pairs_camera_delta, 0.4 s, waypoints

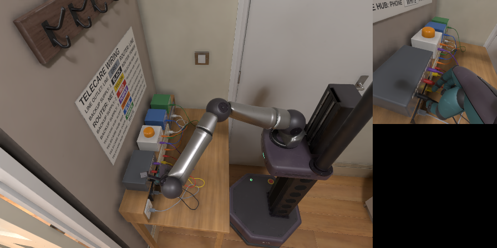R -136 250 956, -43 55 72, 17 -73 66, 11, tips 15 28 124, 15 66 125, 6 44 74, -10 40 66, -21 39 60. Base. Camera 1845, -6 -68 -73

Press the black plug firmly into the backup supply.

position x=-13 y=+11 z=+12 rotation rx=-0.3 ry=+0.1 rz=+0.6 grip=+1 thumb thumb_x=+0 thumb_y=+0 thumb_z=+0 index index_x=+0 index_y=+0 index_z=-1 middle middle_x=+0 middle_y=+0 middle_z=+0 ring ring_x=+0 ring_y=+0 ring_z=+0 little little_x=+0 little_y=+0 little_z=+0 | base forward=+0 left=+0 turn_left=+0.0
